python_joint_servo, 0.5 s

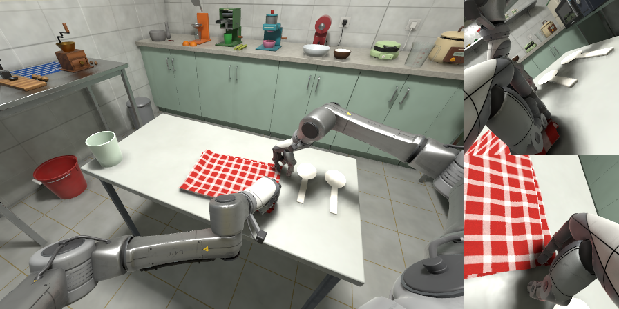R joints 29 75 -27 99 -106 68 -167, 559 -402 23, -20 -4 -98, 96 20 -20, 17, tips 15 27 134, 16 74 136, 7 47 80, -11 43 71. L joints 57 9 -84 102 -2 -43 65, 460 -305 13, 21 -46 -86, -36 78 -51, 0, tips 23 -48 87, 18 -53 135, 7 -47 80, -10 -43 71. Torso joints 584. Head -21 39. Camera 132 -33 533, 72 -28 -63, -36 -93 0
right.servo_j([0.505, 1.313, -0.467, 1.728, -1.854, 1.191, -2.922])
right.gripper.move(0.017)
right.move_thumb(0.015, 0.027, 0.134)
right.move_index(0.016, 0.074, 0.136)
right.move_middle(0.007, 0.047, 0.080)
right.move_ring(-0.011, 0.043, 0.071)
left.servo_j([0.990, 0.165, -1.460, 1.781, -0.034, -0.745, 1.130])
left.gripper.move(0.000)
left.move_thumb(0.023, -0.048, 0.087)
left.move_index(0.018, -0.053, 0.135)
left.move_middle(0.007, -0.047, 0.080)
left.move_ring(-0.010, -0.043, 0.071)
torso.move(0.584)
head.move(-0.372, 0.681)

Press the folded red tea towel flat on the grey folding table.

right.servo_j([0.523, 1.298, -0.476, 1.685, -1.852, 1.196, -2.951])
right.gripper.move(0.023)
right.move_thumb(0.014, 0.026, 0.134)
right.move_index(0.014, 0.084, 0.136)
left.servo_j([0.987, 0.164, -1.464, 1.775, -0.031, -0.742, 1.130])
left.move_thumb(0.022, -0.048, 0.087)
left.move_index(0.019, -0.048, 0.133)
left.move_middle(0.007, -0.047, 0.081)
